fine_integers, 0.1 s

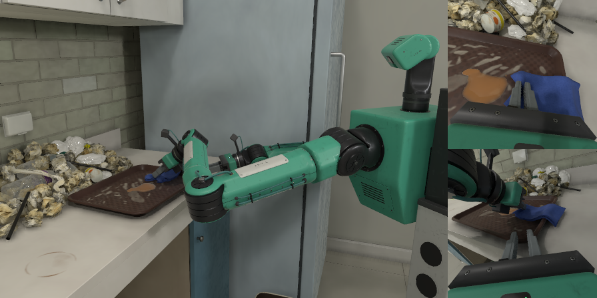R 542 476 35, 27 93 -23, 96 -28 0, 20. L 592 637 31, 58 49 -65, 65 -76 0, 7. Camera -737 995 481, 87 -41 -25, -43 -90 0
54164,47629,3457,-16072,-12065,-12733,2002,59175,63675,3069,-24517,-9053,-11395,672

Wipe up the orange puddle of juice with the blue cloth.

54269,47599,2957,-16175,-12107,-12670,2004,59247,63711,2987,-24526,-9051,-11383,558
